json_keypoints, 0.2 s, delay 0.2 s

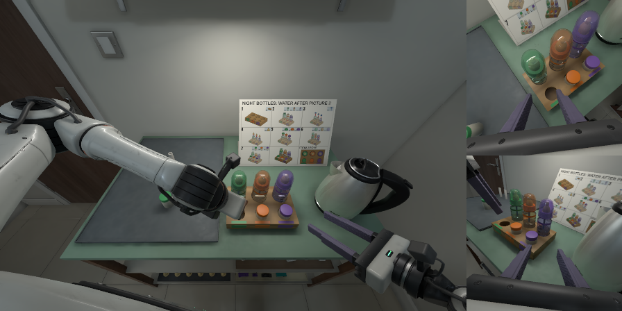R 395 -198 90, 63 61 -47, 69 -72 -1, 63. L 389 74 106, 41 -13 -90, -29 -96 1, 60. Base. Head 12 44. Camera 150 17 556, 70 15 -69, 21 -98 0
{"right": {"points": [318.8, -271.8, 146.6, 366.1, -168.2, 90.3, 423.6, -228.1, 89.8]}, "left": {"points": [339.9, 89.0, 214.8, 377.3, 35.4, 106.5, 400.3, 112.0, 106.1]}, "base": [0.0, 0.0, 0.000], "head": [0.208, 0.768]}

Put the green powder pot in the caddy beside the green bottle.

{"right": {"points": [318.7, -272.2, 146.4, 366.1, -168.7, 90.1, 423.6, -228.7, 89.6]}, "left": {"points": [354.0, 187.8, 217.8, 377.9, 138.3, 103.8, 401.6, 214.7, 103.7]}, "head": [0.206, 0.767]}
